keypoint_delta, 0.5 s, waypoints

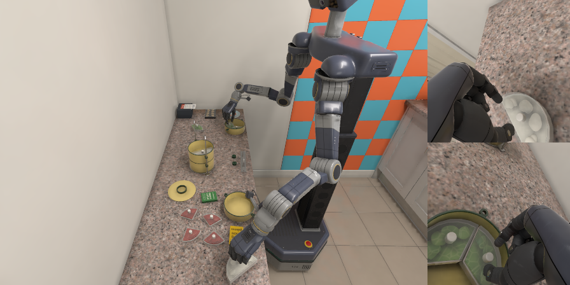R 88 806 1370, 0 100 0, -73 0 -68, 16, tips 15 25 125, 15 69 126, 6 43 74, -10 40 66, -21 40 59. L 71 770 409, 0 100 0, 88 0 48, 19, tips 15 -23 124, 15 -71 125, 6 -43 74, -10 -40 66, -21 -39 60. Base. Camera 872, -2 58 81, 100 3 0

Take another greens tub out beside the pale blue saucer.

R498518499498500497504500503t500501500i500499500m500500499r500500500l500500500 L500500500504501502496501498t499500500i500500500m500500500r500500500l500500500 B500500500
